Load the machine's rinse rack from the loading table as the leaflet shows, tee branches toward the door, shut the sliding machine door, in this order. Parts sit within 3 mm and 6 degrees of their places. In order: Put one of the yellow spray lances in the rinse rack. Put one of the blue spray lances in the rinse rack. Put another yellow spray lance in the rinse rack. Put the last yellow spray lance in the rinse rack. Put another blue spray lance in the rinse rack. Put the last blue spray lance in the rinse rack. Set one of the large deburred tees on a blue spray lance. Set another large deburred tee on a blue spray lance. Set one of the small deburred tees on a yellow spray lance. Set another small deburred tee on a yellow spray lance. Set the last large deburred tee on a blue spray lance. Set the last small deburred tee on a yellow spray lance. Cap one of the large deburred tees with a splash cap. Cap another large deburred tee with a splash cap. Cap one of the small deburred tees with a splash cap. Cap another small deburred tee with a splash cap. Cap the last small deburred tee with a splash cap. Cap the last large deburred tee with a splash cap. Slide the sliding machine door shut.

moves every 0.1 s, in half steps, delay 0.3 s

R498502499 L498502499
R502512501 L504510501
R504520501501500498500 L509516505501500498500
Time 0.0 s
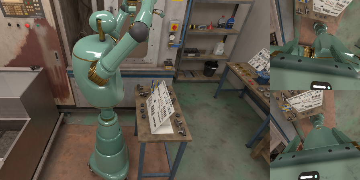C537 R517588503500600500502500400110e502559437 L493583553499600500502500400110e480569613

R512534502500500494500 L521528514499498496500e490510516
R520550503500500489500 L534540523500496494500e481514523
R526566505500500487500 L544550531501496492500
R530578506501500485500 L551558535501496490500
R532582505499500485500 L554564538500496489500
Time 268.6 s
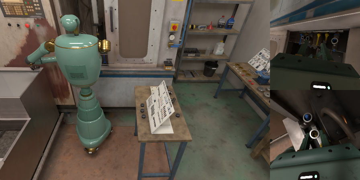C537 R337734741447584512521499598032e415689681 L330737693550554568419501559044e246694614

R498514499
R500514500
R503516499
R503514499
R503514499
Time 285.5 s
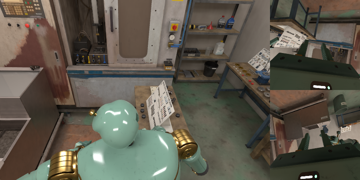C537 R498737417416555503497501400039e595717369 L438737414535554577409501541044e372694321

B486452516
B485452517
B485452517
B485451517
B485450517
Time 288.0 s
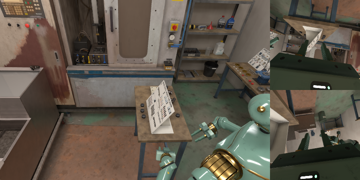C537 R609738427419554477528500404039e715718409 L553737405509554583401500511044e517692294

B488460514
B488461513
B489463513
B489464512
B489465512
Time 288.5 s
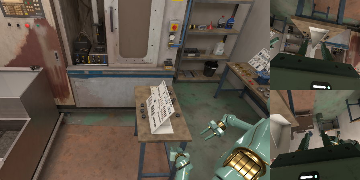C537 R627737431421554473533501406039e734718419 L572737406505554584400500505044e543692294

B490467511
B491469511
B491470511
B491471510
B491473509
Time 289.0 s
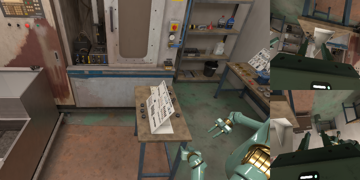C537 R643737435422554469537501407039e750718429 L589737409501554584400500501044e565692295

B492475508
B493477508
B494479508
B495481507
B494482506
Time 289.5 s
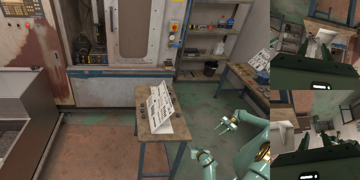C537 R654737439423554467540501408039e763718437 L601737411498554584400500497044e582692297

B494483505
B495485505
B496488505
B497490504
B498491503
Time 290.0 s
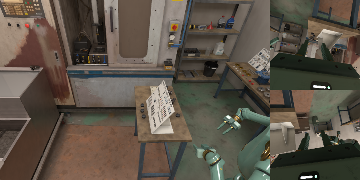C537 R663738443424554465543501410039e773717443 L611737413496554584400500494044e595694299

B498493502
B498495501
hold
B500499501
B502496502
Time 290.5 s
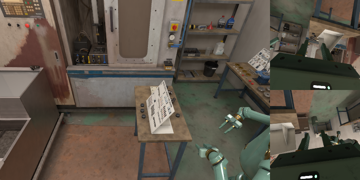C537 R667738445424554463544501410039e777717447 L615737414494554584400501493044e601694300

B505492505
B509487508
B512482510
B514477513
B517473516
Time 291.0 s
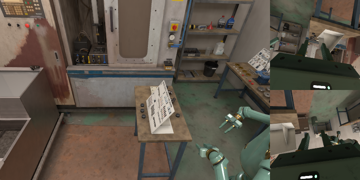C537 R667738446425555463544501410039e778717449 L615737415494554584400501493044e603694301

B520468518
B523464520
B526460523
B529456525
B531453527
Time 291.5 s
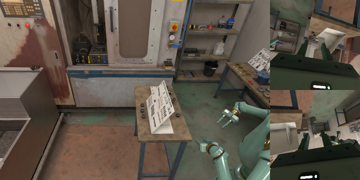C537 R667738459427555459549501413039e778717468 L618737425490554584401501487044e610694311

B532450528
B534447530
B536445531
B538443533
B538441534
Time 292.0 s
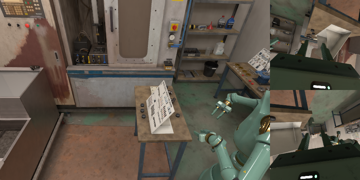C537 R666738483431555452557501418039e775717502 L620737445482554582402501478044e624694330

B539440534
B540440534
B540439535
B540439535
B540439535
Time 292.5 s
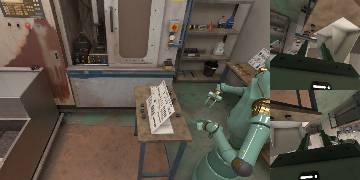C537 R662738514437555444567501426039e767717546 L620737470472554579406501466044e638694356

B539441534
B538442533
B537443532
B536445532
B535447530
